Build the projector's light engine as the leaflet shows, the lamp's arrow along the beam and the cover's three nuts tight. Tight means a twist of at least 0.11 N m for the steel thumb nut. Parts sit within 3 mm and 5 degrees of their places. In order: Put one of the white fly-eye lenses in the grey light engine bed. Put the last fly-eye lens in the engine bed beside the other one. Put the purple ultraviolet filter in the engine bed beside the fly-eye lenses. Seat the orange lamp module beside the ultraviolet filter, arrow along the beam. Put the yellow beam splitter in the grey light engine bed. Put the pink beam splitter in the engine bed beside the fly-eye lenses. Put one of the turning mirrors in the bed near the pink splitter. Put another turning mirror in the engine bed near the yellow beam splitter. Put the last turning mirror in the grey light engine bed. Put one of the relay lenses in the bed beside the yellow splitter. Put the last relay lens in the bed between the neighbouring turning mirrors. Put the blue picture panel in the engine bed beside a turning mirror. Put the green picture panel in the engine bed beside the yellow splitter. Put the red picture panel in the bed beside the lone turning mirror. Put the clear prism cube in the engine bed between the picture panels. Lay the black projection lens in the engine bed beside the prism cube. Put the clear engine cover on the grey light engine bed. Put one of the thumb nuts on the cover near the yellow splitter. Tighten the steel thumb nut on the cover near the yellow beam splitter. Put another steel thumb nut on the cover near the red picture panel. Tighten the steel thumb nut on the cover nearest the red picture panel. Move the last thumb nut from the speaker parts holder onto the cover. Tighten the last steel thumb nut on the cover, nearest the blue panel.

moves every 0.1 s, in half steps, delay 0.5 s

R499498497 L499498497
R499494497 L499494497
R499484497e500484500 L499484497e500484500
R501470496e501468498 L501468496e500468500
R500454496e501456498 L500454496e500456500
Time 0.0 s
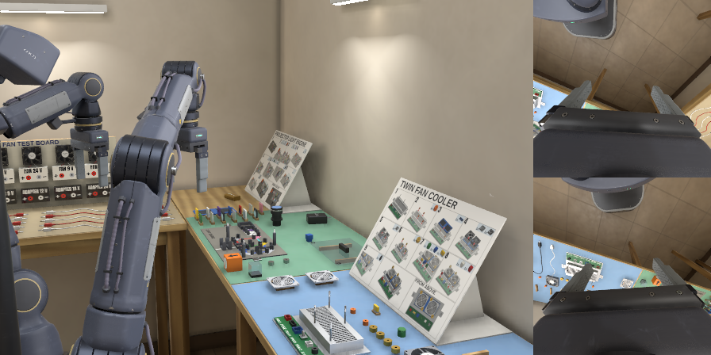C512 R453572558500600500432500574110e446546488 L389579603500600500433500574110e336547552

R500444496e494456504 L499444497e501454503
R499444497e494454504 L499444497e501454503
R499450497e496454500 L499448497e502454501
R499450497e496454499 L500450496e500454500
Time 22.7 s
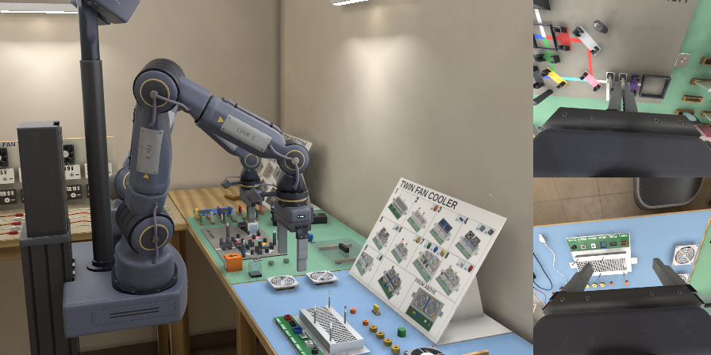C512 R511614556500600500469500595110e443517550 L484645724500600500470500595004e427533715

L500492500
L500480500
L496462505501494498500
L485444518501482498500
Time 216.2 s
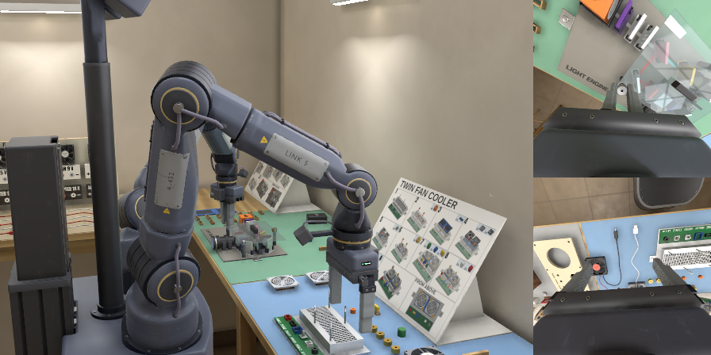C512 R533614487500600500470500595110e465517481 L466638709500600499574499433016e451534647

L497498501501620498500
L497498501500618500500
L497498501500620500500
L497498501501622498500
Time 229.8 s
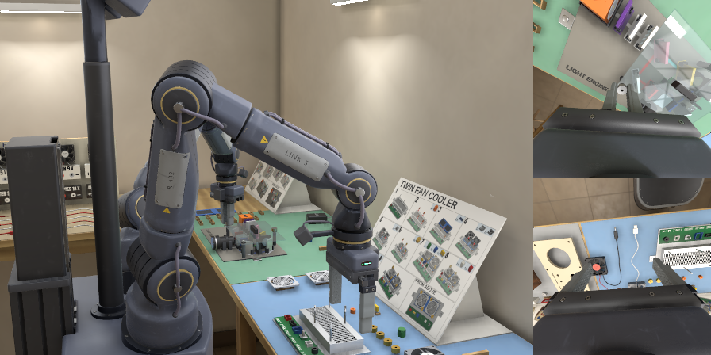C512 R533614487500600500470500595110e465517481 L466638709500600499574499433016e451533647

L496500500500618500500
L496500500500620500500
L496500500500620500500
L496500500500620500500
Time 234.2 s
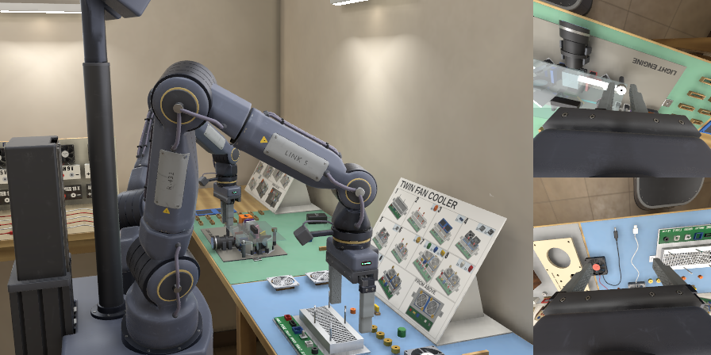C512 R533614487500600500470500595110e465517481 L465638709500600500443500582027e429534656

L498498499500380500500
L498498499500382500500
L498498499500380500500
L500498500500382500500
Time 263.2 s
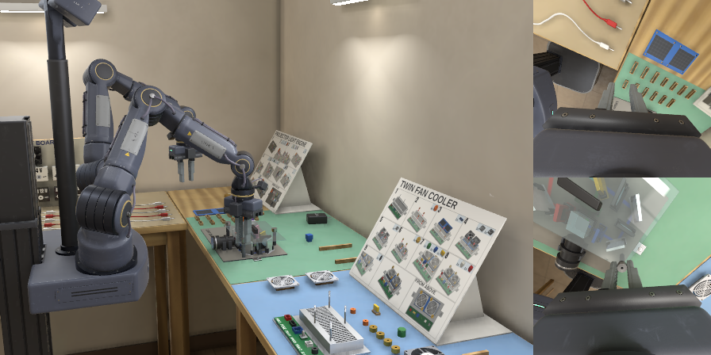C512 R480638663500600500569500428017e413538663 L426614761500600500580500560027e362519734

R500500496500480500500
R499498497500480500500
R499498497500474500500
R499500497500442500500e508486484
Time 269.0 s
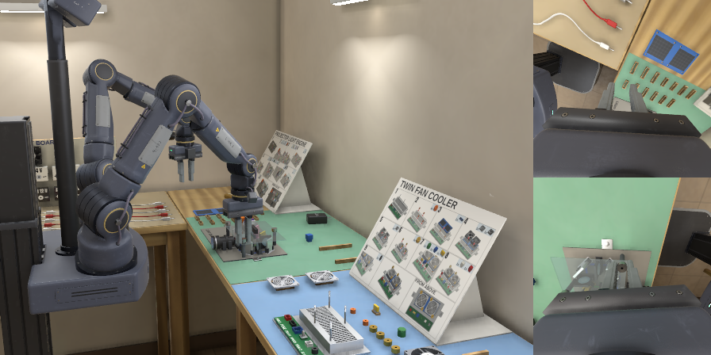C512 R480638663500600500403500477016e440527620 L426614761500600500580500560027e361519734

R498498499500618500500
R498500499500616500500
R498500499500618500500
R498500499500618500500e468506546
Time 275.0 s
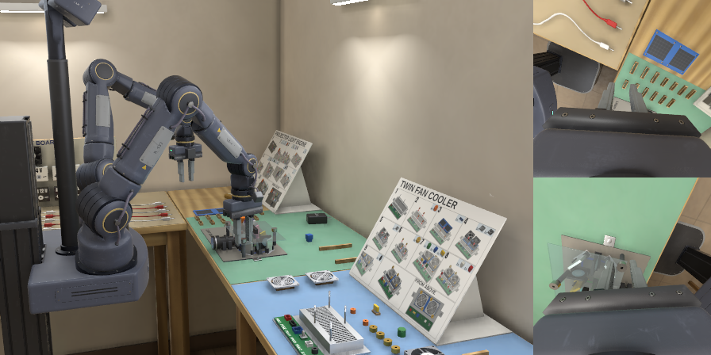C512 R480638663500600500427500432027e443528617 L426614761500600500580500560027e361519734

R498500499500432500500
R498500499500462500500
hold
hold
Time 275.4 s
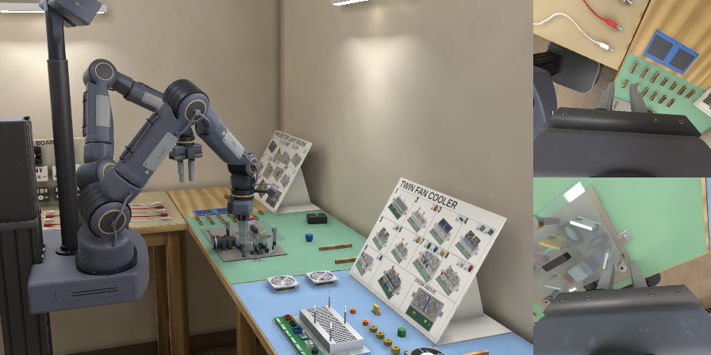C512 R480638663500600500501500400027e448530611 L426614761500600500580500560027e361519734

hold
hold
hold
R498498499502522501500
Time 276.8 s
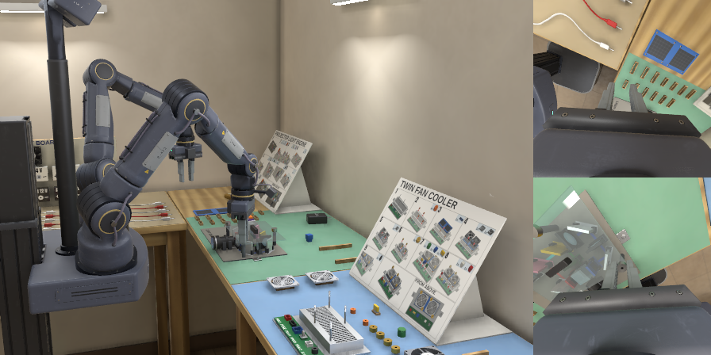C512 R480638663500600500462500407016e445529613 L426614761500600500580500560027e361519734

R498500499500618500500
R498500499501616498500
R498500499501618498500e471496538
R498500499500618500500
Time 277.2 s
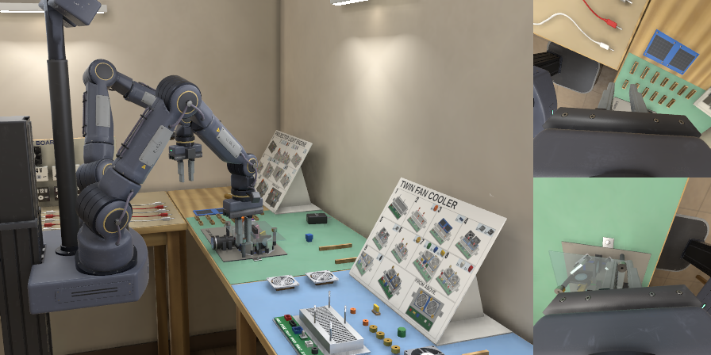C512 R480638663500600500406500467016e440527620 L426614761500600500580500560027e361519734

R498500499500618500500
R498500499500618500500
R498500499500620500500e469504544
R498500499500618500500
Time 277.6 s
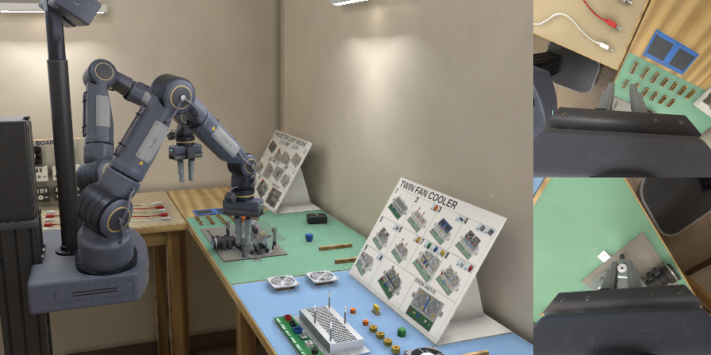C512 R480638663500600500408500538016e437526625 L426614761500600500580500560027e361519734

R498500499501616498500
R498500499501618498500
R498500499500620500500
R498500499502620501500e469516548
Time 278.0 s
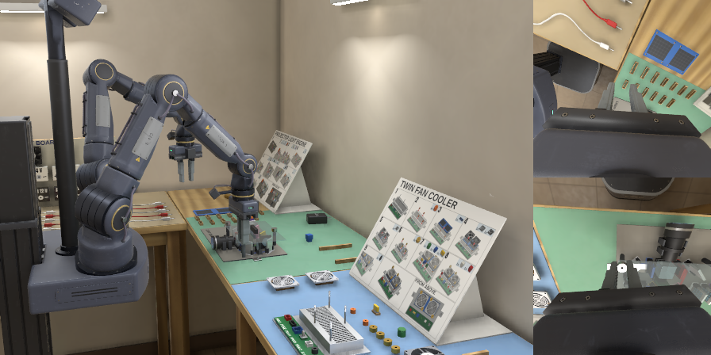C512 R480638663500600500477500597016e430526635 L426614761500600500580500560027e361519734

R498500499500618500500
R498500499500620500500
R498500499500614500500
R498500499501588498500
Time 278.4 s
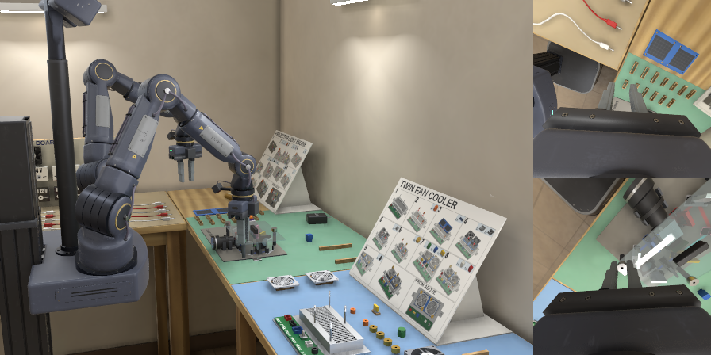C512 R480638663500600500547500588016e425527642 L426614761500600500580500560027e361519734

R498500499501558498500
R498500499500542500500
R498500499500538500500
R498500499500538500500
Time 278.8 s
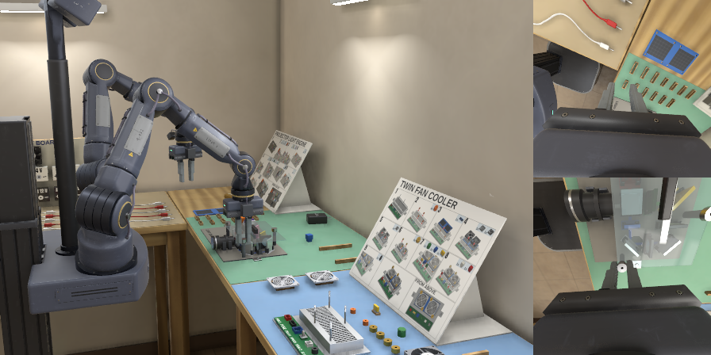C512 R480638663500600500599500513016e418532653 L426614761500600500580500560027e361519734

R498500499500544500500
R498500499500570500500
R498500499500592500515e480530535
R498500499500576500511
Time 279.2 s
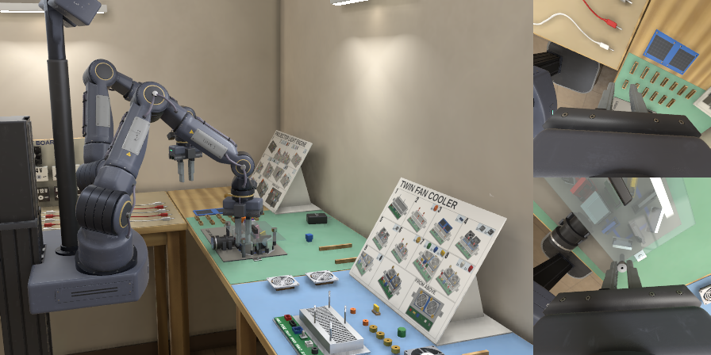C512 R480638663500600500596500471016e416535657 L426614761500600500580500560027e361519734

R498500499500544500500
R498500499502524501500
R498500499500518500500
R498500495500518500500
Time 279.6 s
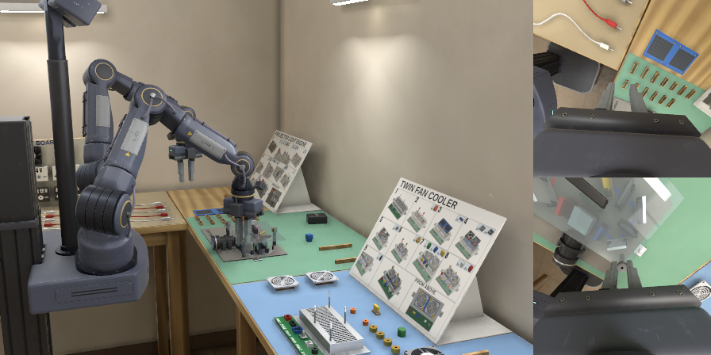C512 R480638663500600500581500442016e414537660 L426614761500600500580500560027e361519734

R500498496500514500500
R500498496500488500500
R499498497500460500500
R499498497500450500500
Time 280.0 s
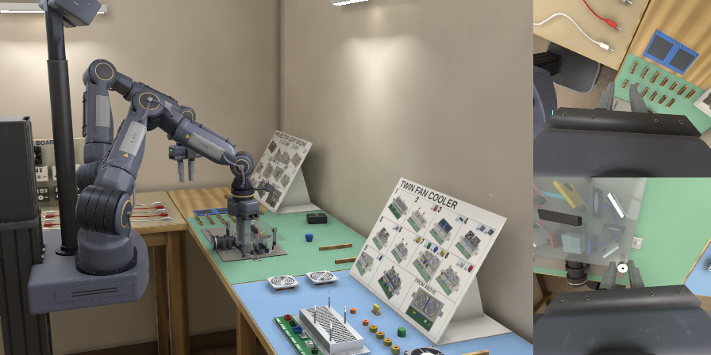C512 R480638663500600500553500415027e412541664 L426614761500600500580500560027e361519734

R499498497500456500500
R499498497500460500500e505492491
R498498499501460498500
R499500497500462500500
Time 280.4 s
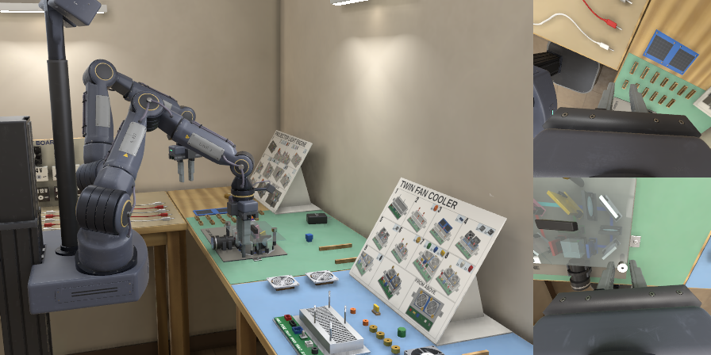C512 R480638663500600500552500414027e412540664 L426614761500600500580500560027e361519734

R499500497500456500500
R499498497500430500500
R499498497500402500500
R499498497500386500500
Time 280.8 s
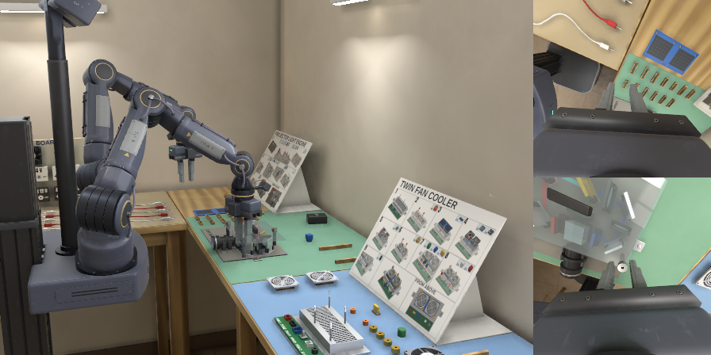C512 R480638663500600500573500432027e413538662 L426614761500600500580500560027e361519734

R501498498500382500500
R499498497500384500500e528480459
R499498497500388500500
R499500497500414500500
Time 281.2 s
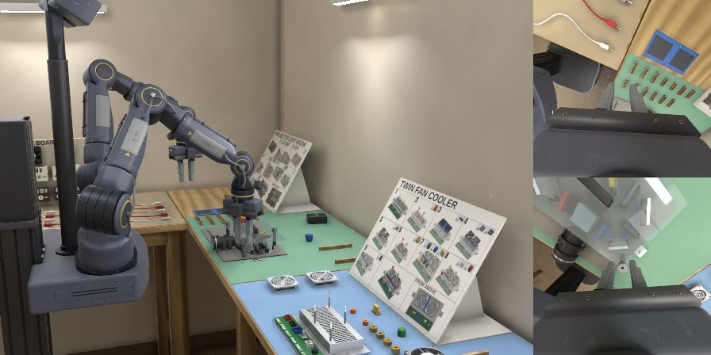C512 R480638663500600500596500471027e416534656 L426614761500600500580500560027e361519734

R498500499500440500500
R498498499500458500500
R498498499500462500500
R499498497500462500500
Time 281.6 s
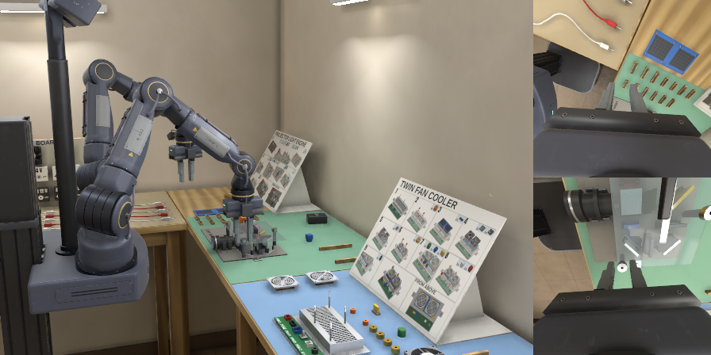C512 R480638663500600500590500543027e421530649 L426614761500600500580500560027e361519734

R499500497500456500500
R499500497500432500500
R499498497500402500500
R499498497500388500500e527494463
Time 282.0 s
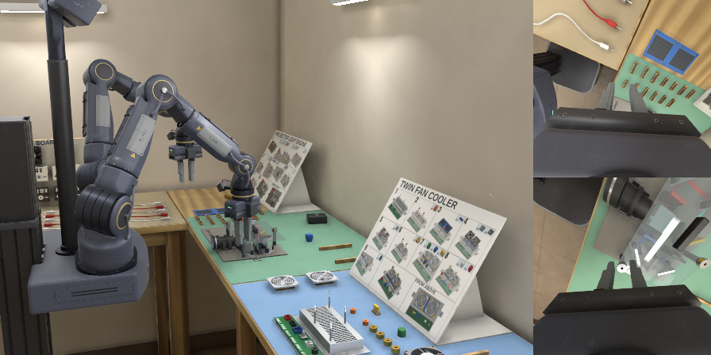C512 R480638663501600500559500581027e424528643 L426614761500600500580500560027e361519734

R499498497500382500500
R499500497499382502500
R501498498500384500500
R499498497500382500500
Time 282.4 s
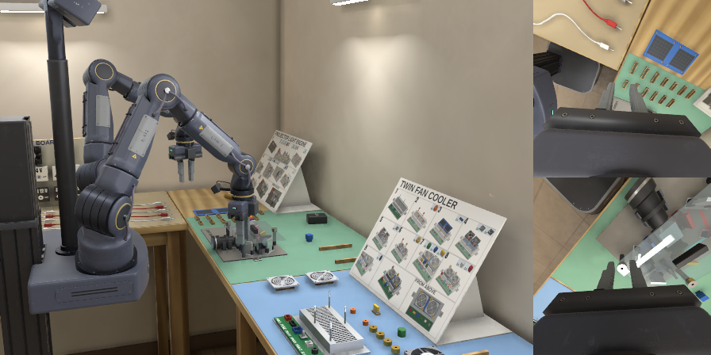C512 R480638663501600500527500596027e427527639 L426614761500600500580500560027e361519734

R498498499500382500500
R498500499500380500500e524504470
R499500497500384500500
R499498497500384500500
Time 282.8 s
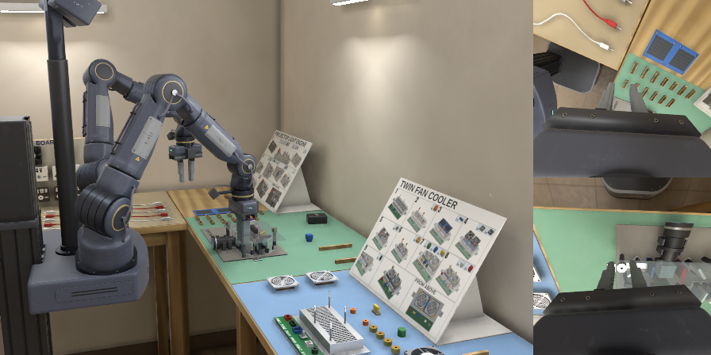C512 R480638663500600500449500586027e432526631 L426614761500600500580500560027e361519734

R499498497500384500500
R498498499500380500500
R499500497500382500500
R499498497500384500500
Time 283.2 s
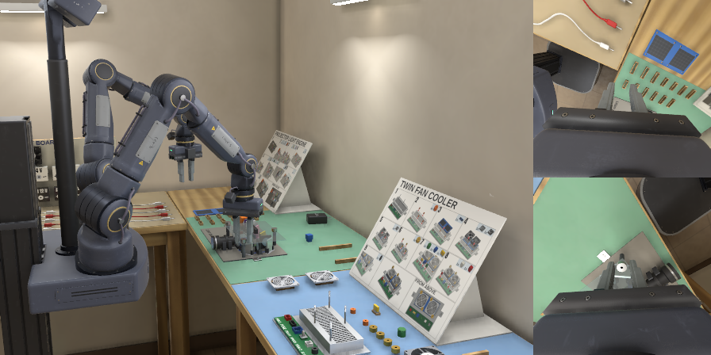C512 R480638663500600500400500508027e439526622 L426614761500600500580500560027e361519734

R499498497501384498500
R498500499500384500500
R498500499500386500473e520514480
R501500498500406500500
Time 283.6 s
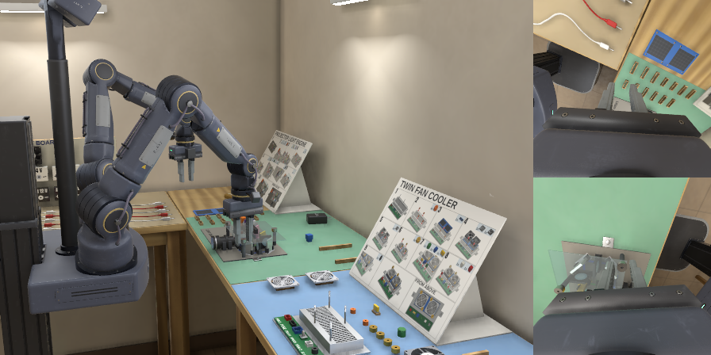C512 R480638663500600500421500439027e443528617 L426614761500600500580500560027e361519734

R499498497500430500500
R498498499500462500500
hold
hold
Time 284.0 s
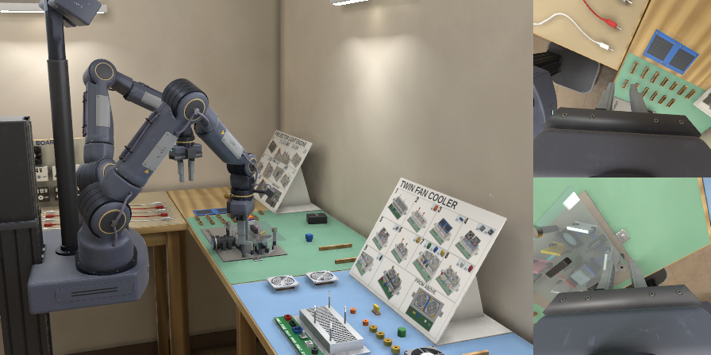C512 R480638663500600500491500400027e448530611 L426614761500600500580500560027e361519734

hold
hold
hold
R498500499502524501500
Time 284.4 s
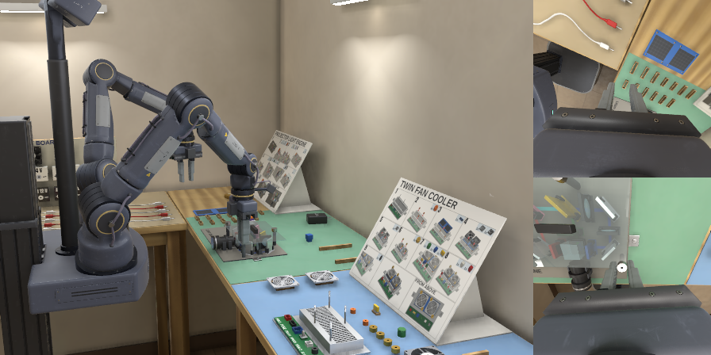C512 R480638663500600500542500409017e450532608 L426614761500600500580500560027e361519734

R498500499502550501500
R498500499500580500500
R498500499500604500500
R498500499500614500500
R498500499500618500500
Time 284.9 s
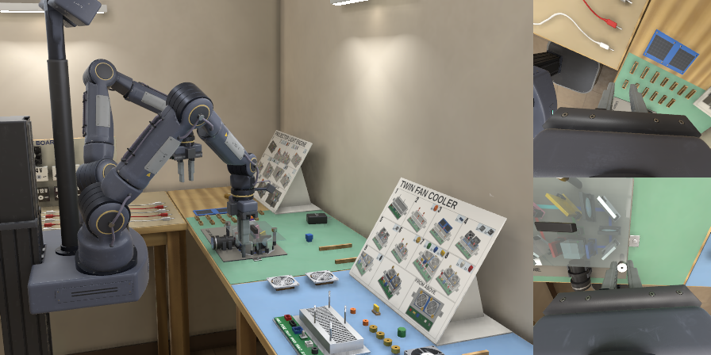C512 R480638663500600500542500409016e450532608 L426614761500600500580500560027e361519734

R498500499500616500500e475486533
R498500499500620500500
R498500499500618500500
R498500499500616500500
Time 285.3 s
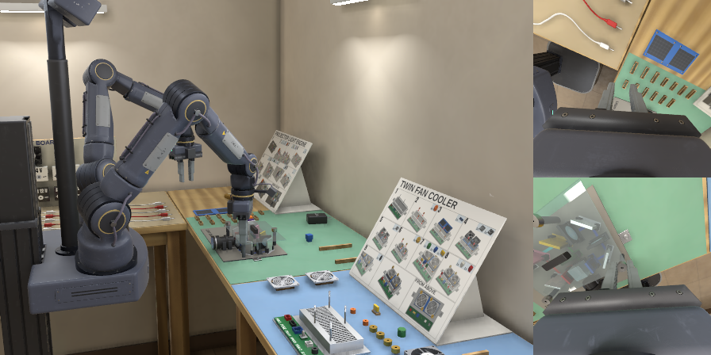C512 R480638663500600500481500402016e448530611 L426614761500600500580500560027e361519734

R498500499500616500500
R498500499500620500500
R498500499500618500500
R498500499500616500500e470496540
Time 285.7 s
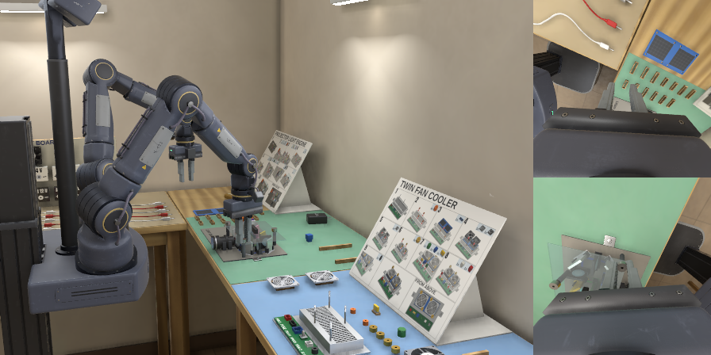C512 R480638663500600500414500449016e443528617 L426614761500600500580500560027e362519734

R498500499500616500500
R498500499500620500500
R498500499501618498500
R498500499501618498500
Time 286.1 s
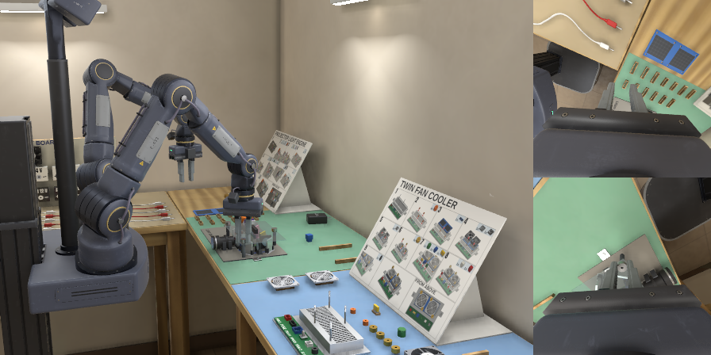C512 R480638663500600500404500529016e438526623 L426614761500600500580500560027e362519734

R498500499500620500500
R498500499502614501500
R498500499500588500500
R498500499500560500500e483508528
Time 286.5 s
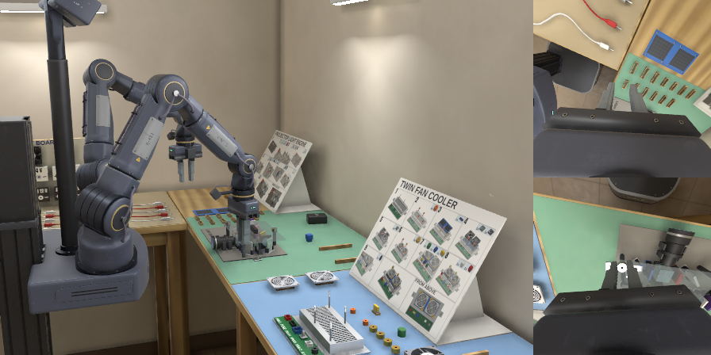C512 R480638663500600500457500590016e432526631 L426614761500600500580500560027e362519734

R499500497500542500500
R499500497500538500500
R499500497500538500500
R499500497500544500500
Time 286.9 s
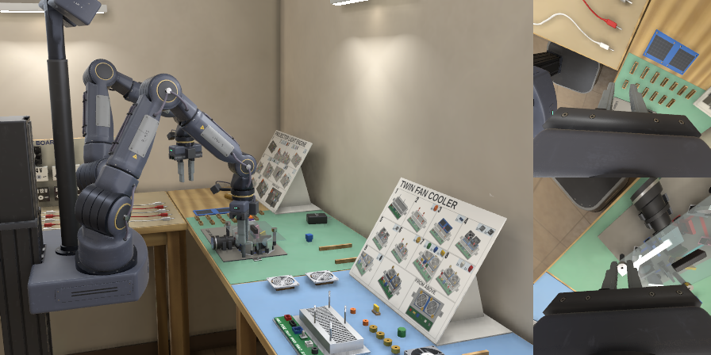C512 R480638663500600500535500594016e427526639 L426614761500600500580500560027e361519734

R499500497500570500500
R499500497500598500500
R499500497500616500500
R499500497500618500500e469528550
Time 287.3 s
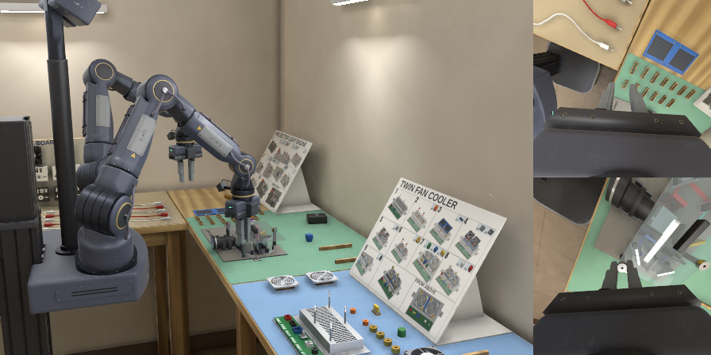C512 R480638663500600500563500578016e424528643 L426614761500600500580500560027e361519734

R499500497500620500500
R499500497500620500500
R499500497500618500500
R499500497500612500515
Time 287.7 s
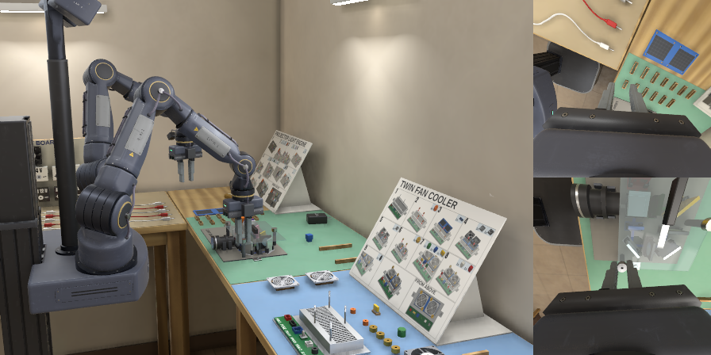C512 R480638663500600500594500534016e421530648 L426614761500600500580500560027e361519734

R496500499500580500511
R496500499500544500500
R496500499500524500500
R496500499500518500500
